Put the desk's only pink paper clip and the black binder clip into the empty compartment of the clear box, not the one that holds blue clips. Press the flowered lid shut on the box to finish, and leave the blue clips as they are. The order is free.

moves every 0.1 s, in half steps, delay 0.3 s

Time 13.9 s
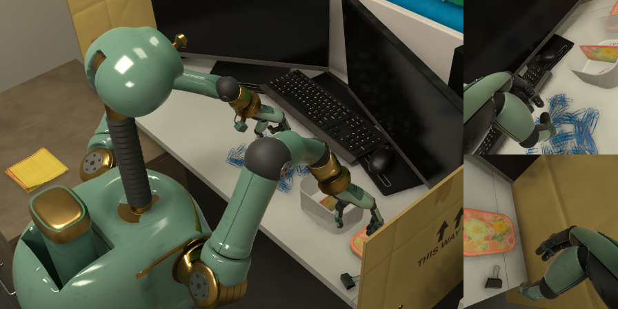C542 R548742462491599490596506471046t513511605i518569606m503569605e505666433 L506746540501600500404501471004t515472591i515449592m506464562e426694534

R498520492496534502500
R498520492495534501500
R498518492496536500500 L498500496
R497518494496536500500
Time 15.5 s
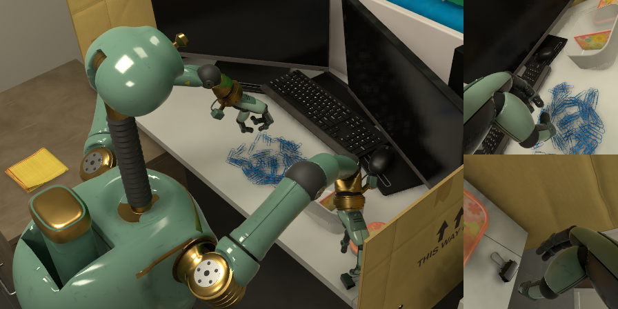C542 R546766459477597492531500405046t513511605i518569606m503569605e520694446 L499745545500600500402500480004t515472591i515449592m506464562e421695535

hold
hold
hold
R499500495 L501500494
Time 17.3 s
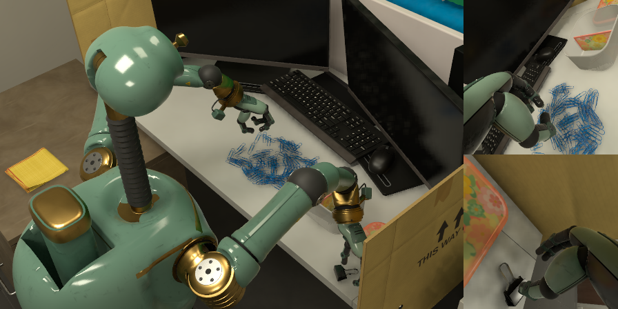C542 R548774459478597489543500410046t513511605i518569606m503569605e521698447 L500745545500600500402500480004t515472591i515449592m506464562e422695535

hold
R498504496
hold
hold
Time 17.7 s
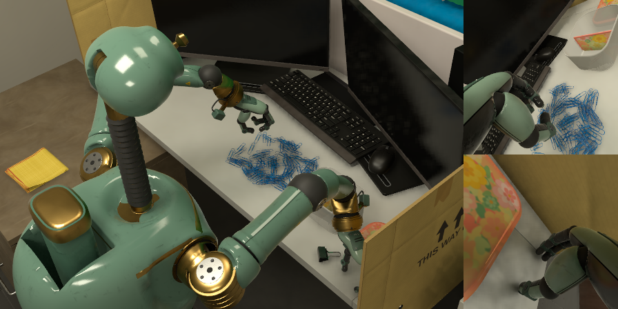C542 R548780459479597488545499411046t513511605i517569605m503569605e521702448 L500745545500600500402500480004t515472591i515449592m506464562e422695535

R498488496503492502500
R497470498505484503500
R497456498506476501500
R494454499506470501500
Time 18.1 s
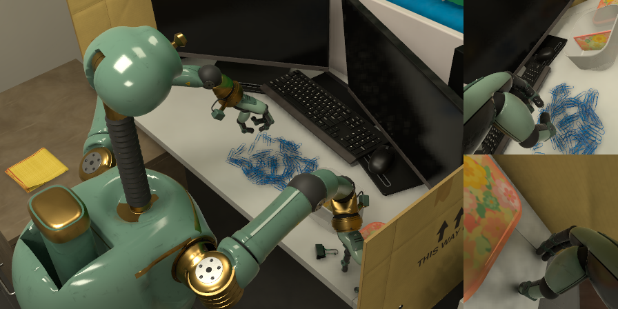C542 R548780459479597488546499411046t513511605i517569605m503569605e521703448 L499745545500600500402500480004t515472591i515449592m506464562e422695535

R491468504506468501500e485458494
R490484506509466501500e485470498 Le508508502
R489492507509466501500
R489494507507466500500
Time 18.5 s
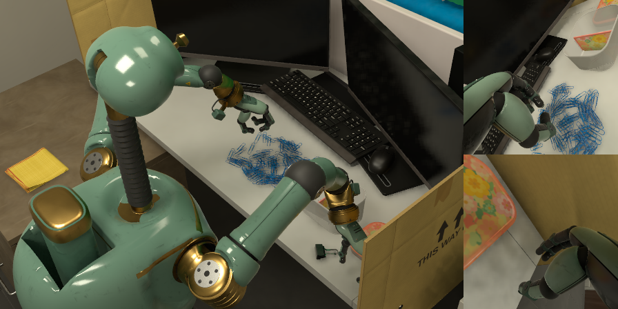C542 R547770460481597489565504424046t513511605i518569605m503569605e519689445 L499745545500600500402500480004t515472591i515449592m506464562e422695535

R491494508507466500500
R491494508510466499500
R490494506510466499500
R490494506507466500500
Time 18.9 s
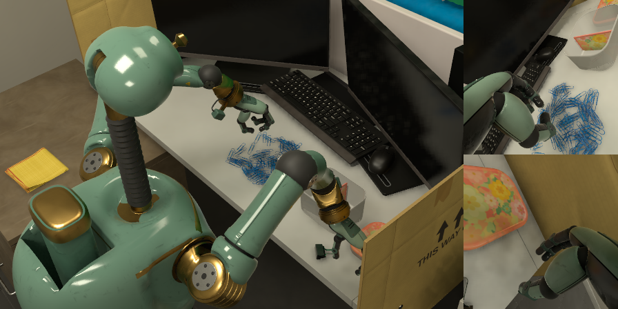C542 R545769462483598490581507442046t513511605i518569605m503569605e516685444 L500745545500600500402500480004t515472591i515449592m506464562e422696535

R489494507507466500500
R489496507509466501500
R491496508509466501500
R492494507510466499500
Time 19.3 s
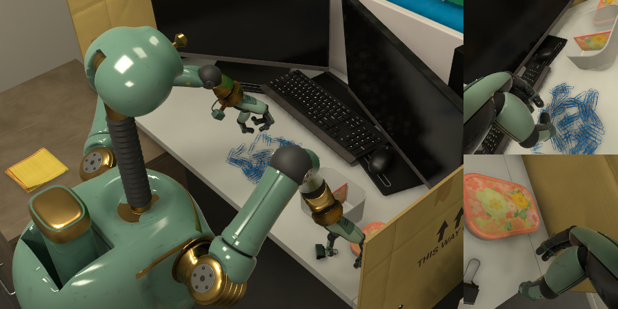C542 R543767464487599492595510469046t513511605i518569605m503569605e513678441 L500745545500600500402500480004t515472591i515449592m506464562e422696535

R490494506508466498500e488488497
R489496507507466500500e487490499
R491496508509466501500
R492494507509466501500
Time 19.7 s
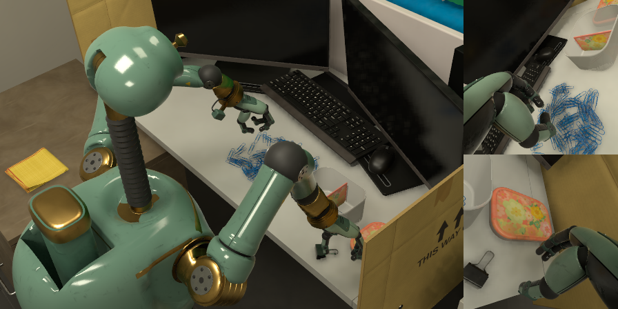C542 R542766466489599495599511492046t513511605i518569605m503569605e512675440 L500745545500600500402500480004t515472591i515449592m506464562e422696535

R490496506507466500500
R490496506508466498500
R487496506509466501500
R489496507509466501500
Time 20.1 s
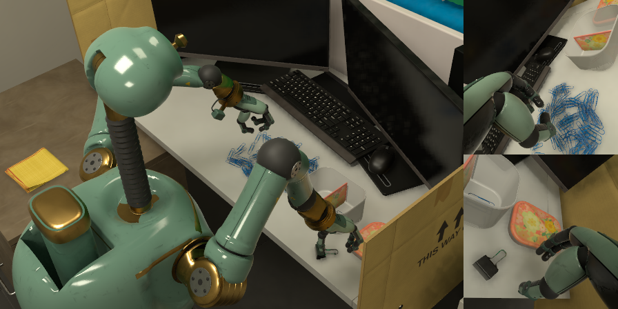C542 R540765469490599498598510519046t513511605i518569605m503569605e509673438 L499745545500600500402500480004t515472591i515449592m506464562e422696535

R492496507510464499500
R490496506508464498500
R490496506507466500500
R489496507509466501500
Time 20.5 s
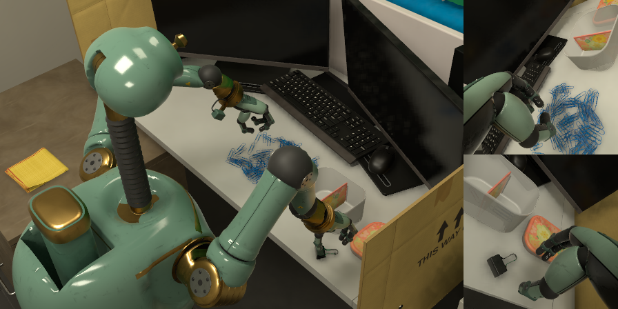C542 R537764471490600502589508545046t513511605i518569605m503569605e513672432 L500745545500600500402500480004t515472591i515449592m506464562e422696535

R491496508509466501500
R492496507507466500500
R492496507507470500500
R493496505507476500500
